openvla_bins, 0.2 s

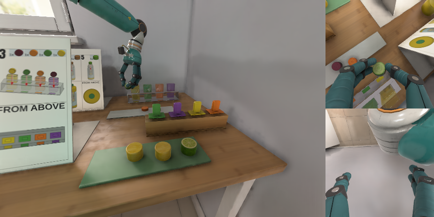R 218 -69 -375, 22 87 45, -21 -40 89, 126, tips 0 -75 146, 12 74 147, -12 74 147. L -162 -112 494, -25 96 12, -88 -28 39, 22, tips 0 20 145, 12 -15 146, -12 -22 147. Base. Head 52 24. Camera 215, 0 -91 -41

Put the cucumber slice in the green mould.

128 128 128 128 128 128 255 128 128 128 128 128 128 128 128 128 142 112 143 172 114 115 13 128 128 128 128 128 128 128 128 128 128 128 128 128 128
